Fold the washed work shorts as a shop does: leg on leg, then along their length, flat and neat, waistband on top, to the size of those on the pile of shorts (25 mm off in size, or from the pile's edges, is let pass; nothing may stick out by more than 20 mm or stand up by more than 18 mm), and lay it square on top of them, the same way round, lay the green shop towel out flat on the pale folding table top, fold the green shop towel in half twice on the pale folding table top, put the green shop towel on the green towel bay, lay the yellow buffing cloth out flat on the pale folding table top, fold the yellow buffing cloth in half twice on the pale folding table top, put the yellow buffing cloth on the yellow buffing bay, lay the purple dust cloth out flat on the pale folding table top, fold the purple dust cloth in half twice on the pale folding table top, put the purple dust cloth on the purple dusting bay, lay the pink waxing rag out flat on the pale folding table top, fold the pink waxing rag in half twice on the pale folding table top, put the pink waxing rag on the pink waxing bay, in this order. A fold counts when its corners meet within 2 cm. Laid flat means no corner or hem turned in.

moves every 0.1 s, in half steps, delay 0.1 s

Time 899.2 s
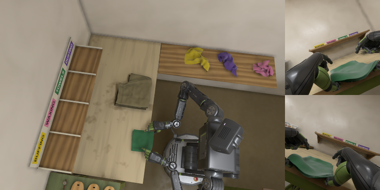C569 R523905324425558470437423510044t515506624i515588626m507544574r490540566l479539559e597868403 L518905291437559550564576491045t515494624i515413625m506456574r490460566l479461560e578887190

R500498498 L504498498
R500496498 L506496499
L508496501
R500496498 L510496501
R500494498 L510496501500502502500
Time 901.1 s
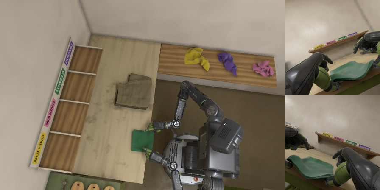C569 R522903323425559469436424509044t515506624i515588626m507544574r490540566l479539559e597867403 L519904292437559550564577490045t515494624i515413625m506456574r490460566l479461560e579887190

L492498499
L496498500
hold
L500498498
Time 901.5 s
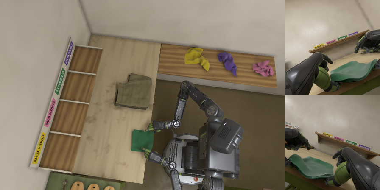C569 R522903324425559469436424509044t515506624i515588626m507544574r490540566l479539559e597867403 L517905292436559550564577490045t515494624i515413625m506456574r490460566l479461560e578887190

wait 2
R504498498t500504500i500496500 Lt500495500i500505500
R506500499 L506500499
R506500499t500504500i500496500 L506502499i500505500
R506502499t500504500i500496500 L506502499t500496500i500505500
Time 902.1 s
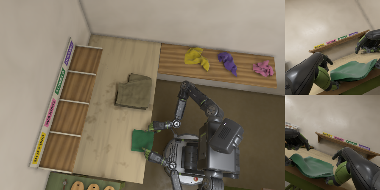C569 R523904323425559469436424509040t515509624i515584626m507544574r490540566l479539559e597867403 L518905291436559550564577491039t515490624i515417625m506456574r490460566l479461560e578887190

R506502499i500496500 L506500499t500496500i500505500
R506500499t500503500i500496500 L506498499i500505500
R506500499t500503500i500495500 L506498499t500496500i500505500
R506502499t500504500i500495500 L506500497t500496500i500505500
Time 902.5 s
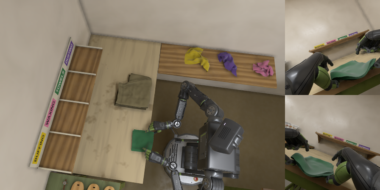C569 R524904323425559469436424509034t515513624i515579626m507544574r490540566l479539559e598868403 L518905291436559550564577491032t515486624i515423625m506456574r490460566l479461560e579887190

R506502499t500504500i500494500 L506502499t500496500i500505500
R506500499t500504500i500494500 L506500501t500496500i500505500e496498500
R506500499t500504500i500494500 L506500501t500496500i500505500
R506500499t500504500i500494500 L506500499t500496500i500505500
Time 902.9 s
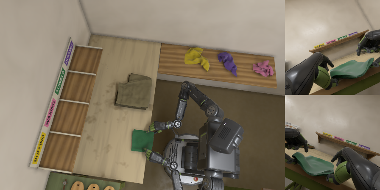C569 R525905323425559469436424509025t515517625i515572626m507544574r490540566l479539559e598868403 L520905291436559550564577491024t515482624i515429625m506456574r490460566l479461560e579887190

R506500499t500504500i500494500 L506500499t500496500i500505500
R506500499t500505500i500494500 L506500499t500495500i500505500
R506502501t500505500i500494500 L506500499t500495500i500505500
Rt500505500i501493500 L508500499t500495500i500505500
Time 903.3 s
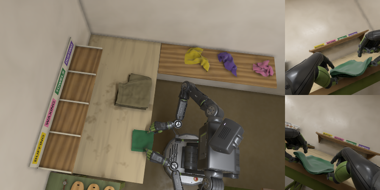C569 R526905323425559469436424509017t515522625i515565626m507544574r490540566l479539559e599868403 L521906291436559550564577491016t515477624i516435626m506456574r490460566l479461560e579887190

R504500498t500505500i501493500 Lt500495500i500505500
R506500497t500505500i501493500 L506500499t500495500i500506500
Rt500506500i501493500 Lt500495500i501506500
Rt500506500i501493500 L502500498t500495500i501506500
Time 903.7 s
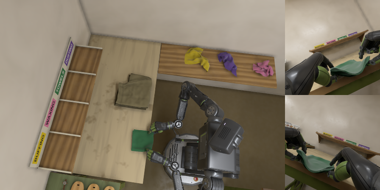C569 R527906323425559469436424509007t515528625i516557626m507544574r490540566l479539559e599869403 L522906291436559550564577491007t515471625i516441626m506456574r490460566l479461560e580888189

Rt500506500i501493499 Lt500495500i501506500
Rt500506500i501493498 Lt500495500i501506500
Rt499506500 Lt500495500i501507499
Rt499507500 Lt500494500i501506498
